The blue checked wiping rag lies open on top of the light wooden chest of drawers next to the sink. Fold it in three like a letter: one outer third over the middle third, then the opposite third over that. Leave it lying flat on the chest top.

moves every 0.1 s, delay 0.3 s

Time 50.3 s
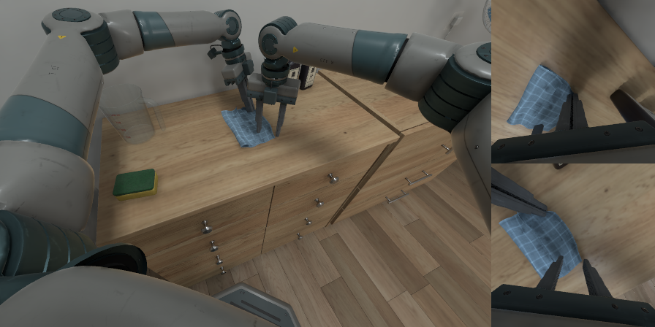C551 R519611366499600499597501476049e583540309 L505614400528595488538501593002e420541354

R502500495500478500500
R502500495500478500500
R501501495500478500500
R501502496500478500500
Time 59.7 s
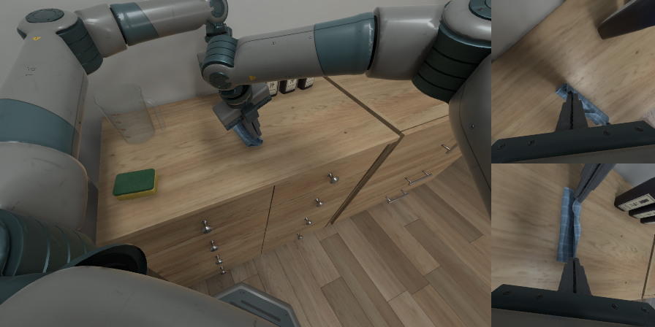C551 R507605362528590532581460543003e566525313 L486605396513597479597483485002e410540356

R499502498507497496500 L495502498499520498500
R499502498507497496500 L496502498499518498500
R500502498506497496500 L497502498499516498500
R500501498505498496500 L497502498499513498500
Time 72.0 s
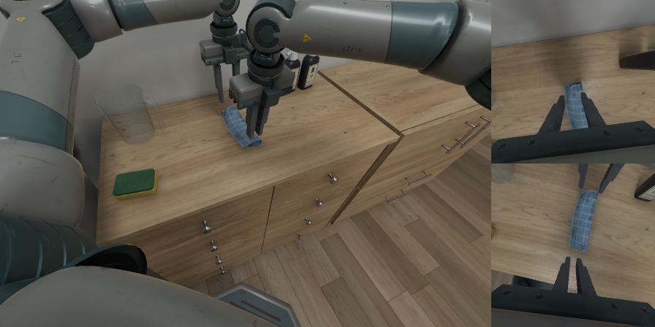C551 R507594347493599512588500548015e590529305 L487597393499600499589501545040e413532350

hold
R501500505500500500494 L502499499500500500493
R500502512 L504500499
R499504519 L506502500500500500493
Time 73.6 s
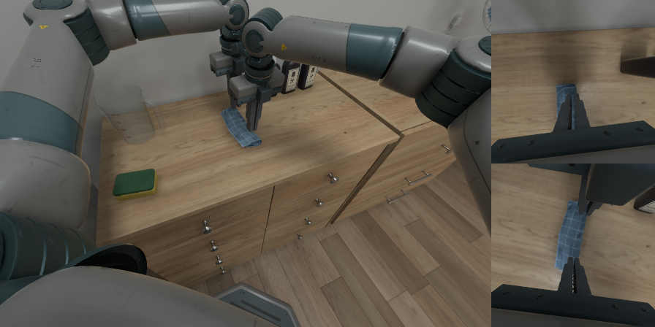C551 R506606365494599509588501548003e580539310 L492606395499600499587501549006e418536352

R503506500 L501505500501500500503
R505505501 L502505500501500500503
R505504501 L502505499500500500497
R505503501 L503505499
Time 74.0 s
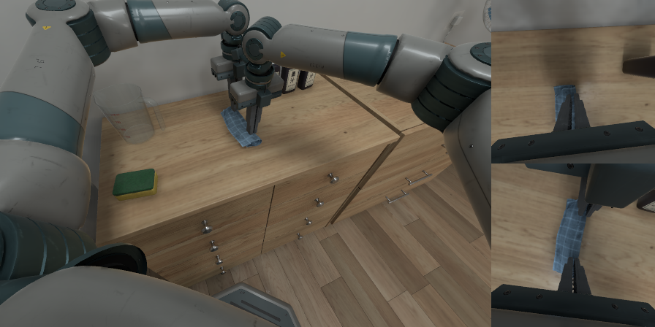C551 R504609370494599509588501548003e578541314 L490609399499600499587501548006e416537357

R504503501 L503504500
R503503501 L502504500
R503503500
L501501499
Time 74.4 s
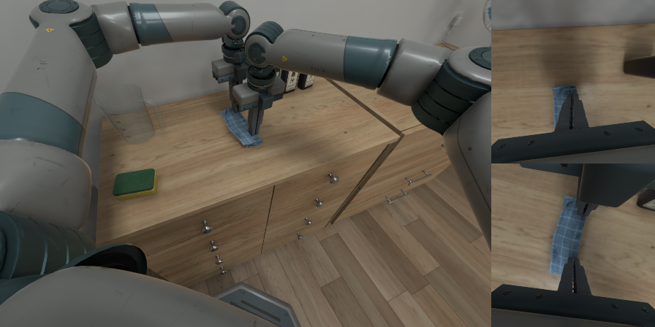C551 R505611370494599510588501548003e579542314 L490611399499600499587501548003e417538358

R501500499
hold
hold
hold
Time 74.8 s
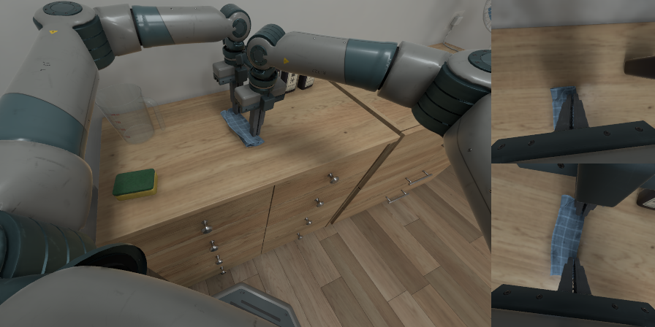C551 R506612371494599510588501548003e579542314 L491612400499600499587501548003e417538358

R500496499 L500496499
R500493499 L500493498
R500487498 L500488498
R500484498 L500484497
R500481497 L499482496
R500481496 L497482494
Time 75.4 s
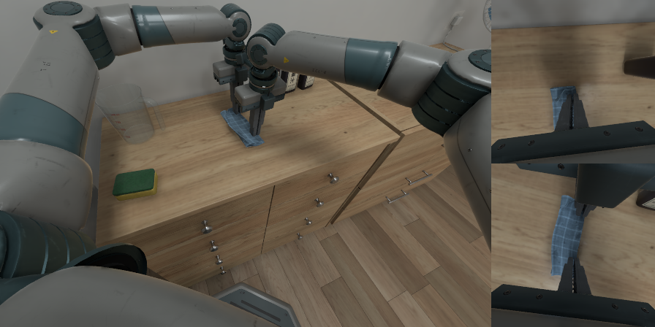C551 R506611371494599510588501548003e579541314 L491611399499600499587501548003e417538357

R499482495 L495484491
R497485494 L494487489
R496488493 L493491486
R496491492 L492494486
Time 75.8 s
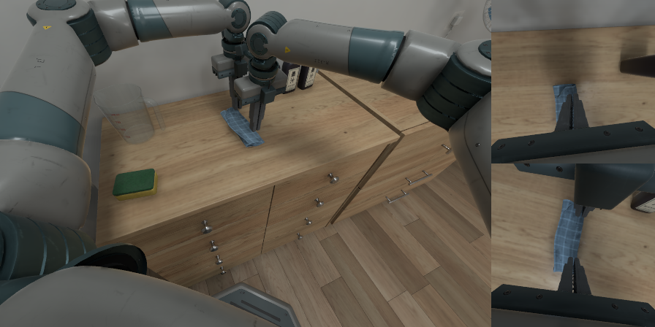C551 R506606371494599510588501548003e579538313 L490606399499600499588501548003e416536357

R497493493 L492496487e492497497
R498496494 L494497490
hold
hold
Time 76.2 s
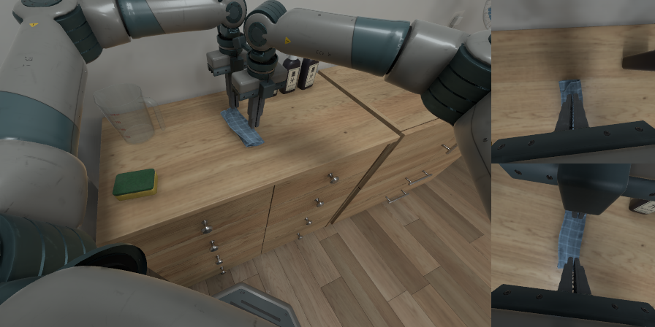C551 R504601368494599510588501548003e579535313 L487603394499600499588501548003e411534355

hold
hold
R499499496 L498502497501500500497
R498500493 L496505496
R496502489 L494509495
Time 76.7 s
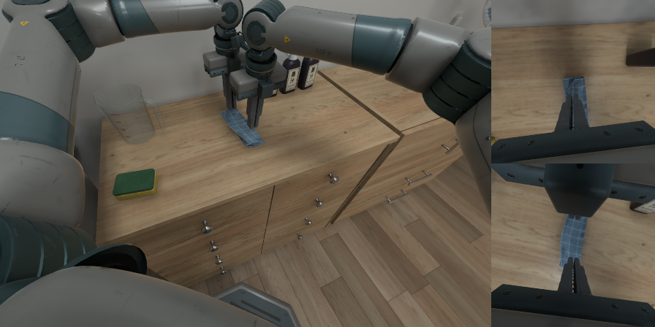C551 R504601368494599510588501548003e579535313 L486603393499600499587501548003e410534355

R494504486 L494511495
R493507484 L495512496
R493508485 L496510498
R495509487 L496508501
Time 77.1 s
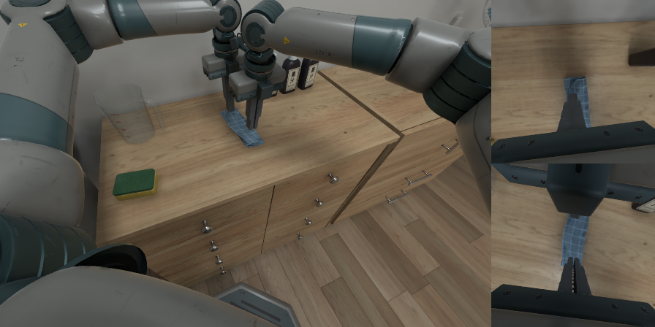C551 R503601365494599510588501548003e579535313 L485605392499600500587501548000e408535354

R496510490 L496505503
R497511493 L495502505
R498511495 L494500506
R499509497 L492500507
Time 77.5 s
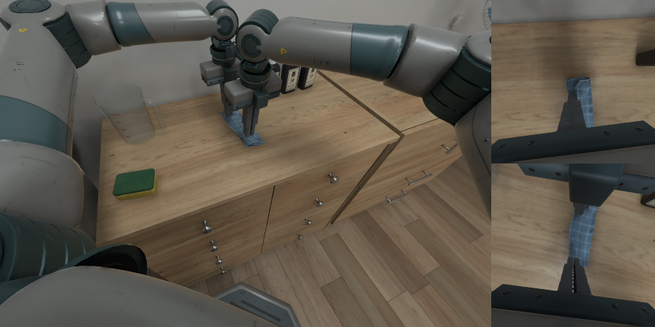C551 R501605361494599510588500548003e580537313 L483609392499600500587501548000e407537354

R499508498 L491500507
R499507498 L490500508
R499507498 L490500508
R500506498 L491500508
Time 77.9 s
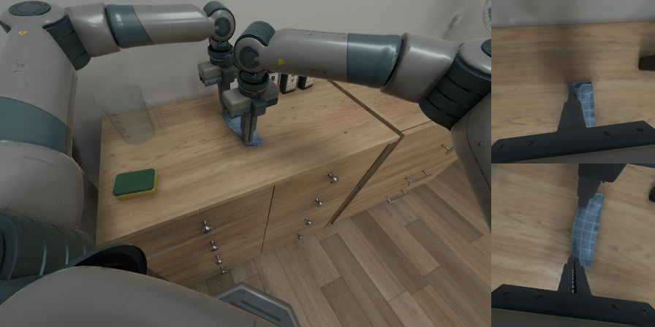C551 R500609360494599510588501548003e580539313 L481610394500600499587501548000e405538354

R500504498 L492501506
R500503498 L493502505
L494503505
L496503504e502500501
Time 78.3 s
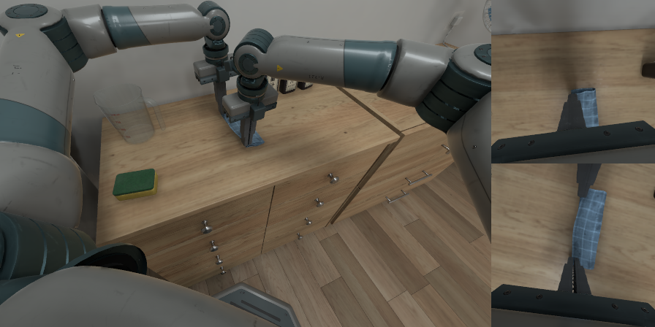C551 R499611359494599510588501548003e579541314 L477610397500600499587501548000e404539353

L498503502
L500503500
L501502499
L501502498
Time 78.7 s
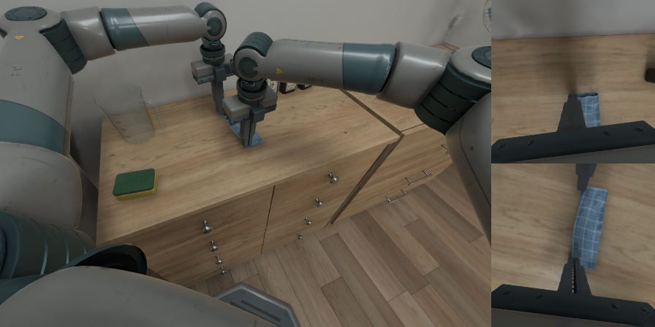C551 R499612359494599510588501548003e579541314 L475612399499600499587501548000e404539353

L501501498
hold
hold
hold
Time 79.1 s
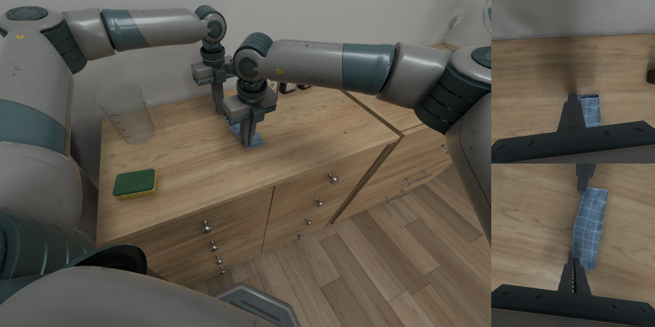C551 R502612355494599510588501548003e582541310 L477613395500600500587501549000e406539349

R500497499 L501497499
R501495499 L501494498
R501490499 L501488498
R501485498 L500484498
R502481497 L500480497
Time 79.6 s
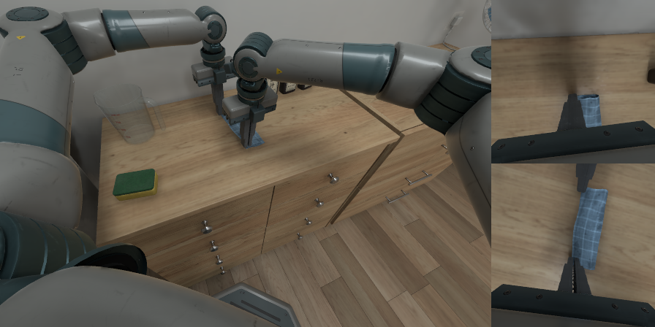C551 R499612359494599510588501548003e579541314 L475613399499600500587501548000e404539353

R503480496 L499479496
R504480496 L499478494
R504479495 L498479492
R505481494 L498481491
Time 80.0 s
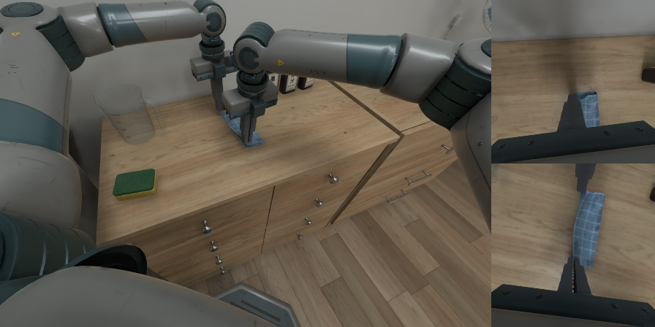C551 R502606354494599510588501548003e582538309 L477607394500600500587501549000e406537348

R506483493 L498483490
R506487494 L499487492
R504491495 L499491494
R502495497 L499495496
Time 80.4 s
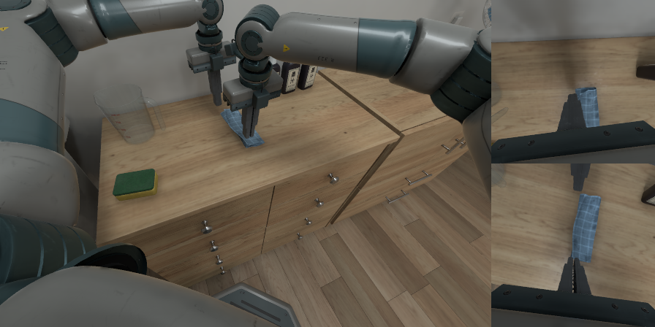C551 R503600353494599510588501548003e584534308 L477600392500600500587500549000e404535347

hold
hold
R501499498
L501498499
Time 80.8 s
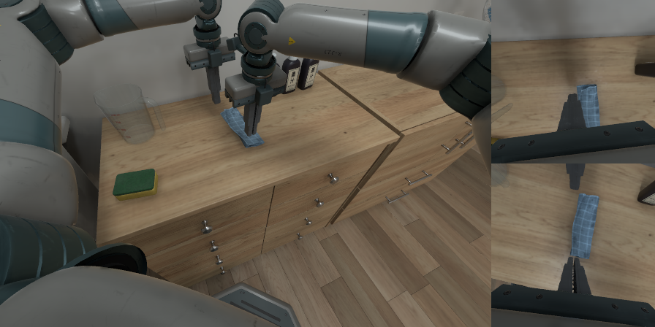C551 R504598352494599510588501548003e585533308 L476599391500600500587501549000e403534346

hold
hold
R501497498500500500540 L500496498500500500540
R502493497499500500540 L500493497500499500540e502495500
R505487495499500499540 L499487495500498500540
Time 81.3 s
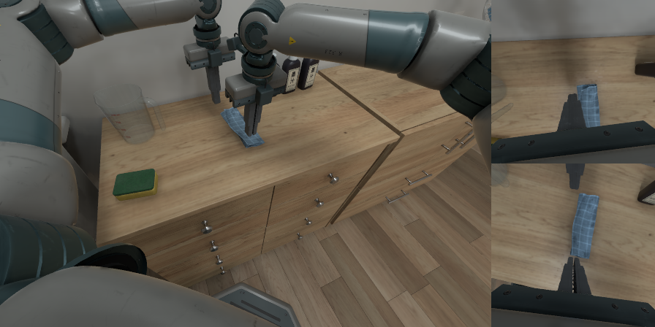C551 R505598352494599510588501548003e585533307 L476598391499600500587501549000e403534346

R508482493498500499537 L499482493500497500540
R513477489497500498500 L498477488500497500500
R518474485497500498500 L497473485500496500500
R524473481497500498500 L495471480500495500500
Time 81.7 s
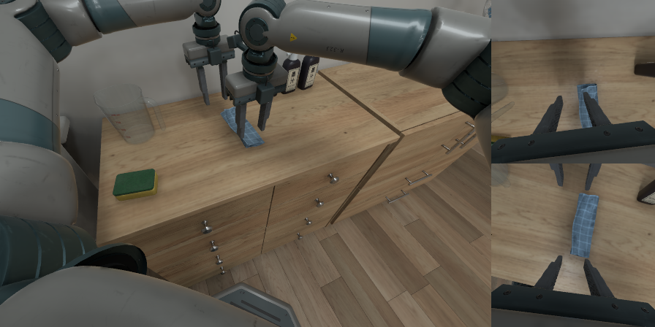C551 R505595351495599509588501548068e586531307 L476596390500600499587501550066e403532346

R529473478496500498500e522483488 L494472477500495500500
R535474476496500498500 L493473473500495501500
R538475474496500498500 L493474471499495501500e490488491
R539478473496500498500 L493477471499495500500e490488491
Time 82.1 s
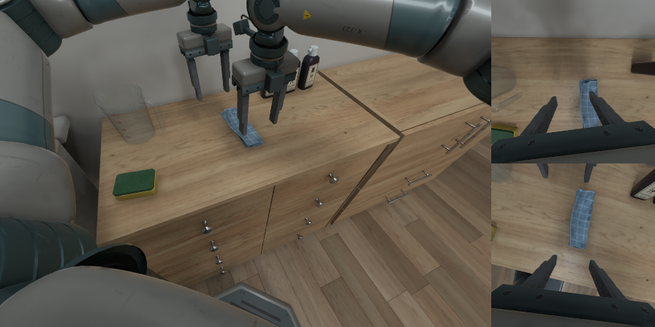C551 R512587346497600505588500548080e592525304 L475587385500600500584500554080e400528343

R537482474 L494481473499496500500
R529487479 L495486478
R521491486498500499500 L497491484
R512495492 L498495491500499500500
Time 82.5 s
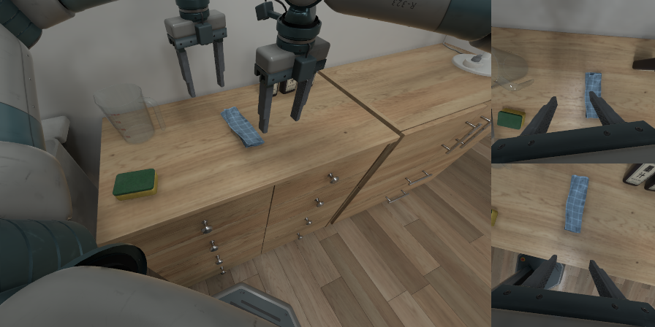C551 R522579342499600501588501548080e600520302 L470579380500600499581501559080e393524344

hold
hold
hold
hold
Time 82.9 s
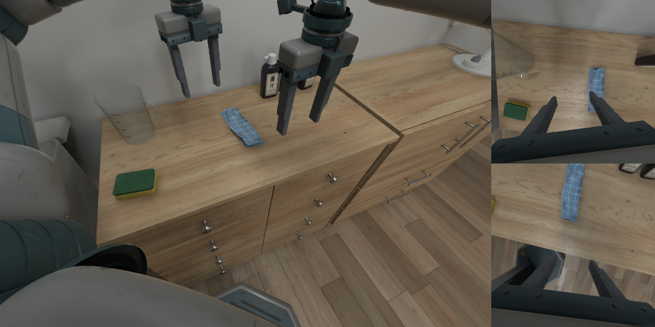C551 R531576334499600499588501548080e607519296 L471576371500600499580501561080e393523339

hold
hold
hold
hold
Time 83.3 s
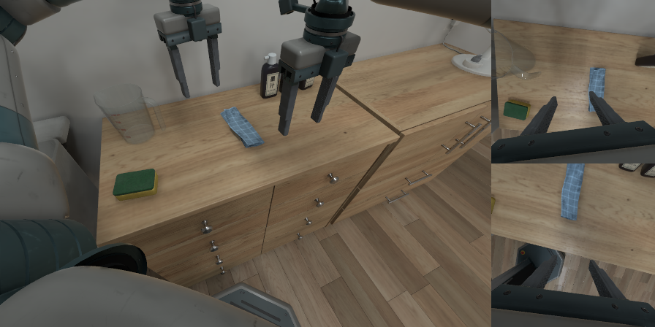C551 R532576334500600499588501548080e607519295 L471576371500600499579501561080e394523339

hold
hold
hold
hold
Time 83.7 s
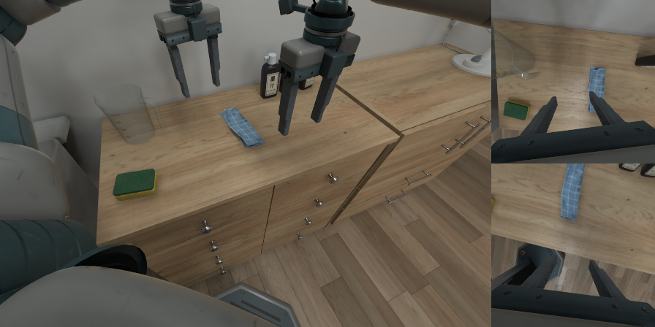C551 R532576334500600499588501548080e607519295 L471576371500600499579501561080e394523339

done
